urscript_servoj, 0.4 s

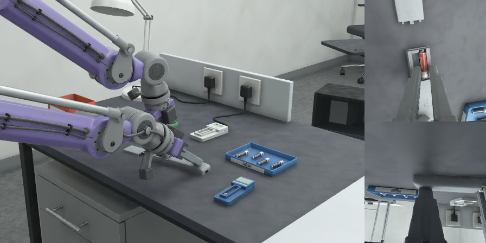R joints -45 79 107 -5 31 -1, 591 481 31, 56 57 -60, -72 70 -1, 0. L joints 32 49 122 0 70 -68, 519 551 26, 16 18 -97, 57 78 24, 14. Torso joints 280. Camera 563 -655 540, -1 94 -34, 100 1 0
servoj([-0.7858, 1.3731, 1.8750, -0.0950, 0.5421, -0.0135]) # right
rq_move(255) # right
servoj([0.5589, 0.8581, 2.1236, 0.0066, 1.2160, -1.1843]) # left
rq_move(212) # left
set_torso([0.280])

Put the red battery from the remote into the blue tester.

servoj([-0.7840, 1.4196, 1.8371, -0.0934, 0.5659, -0.0141]) # right
rq_move(253) # right
servoj([0.5584, 0.8808, 2.1252, 0.0040, 1.2144, -1.1827]) # left
rq_move(214) # left
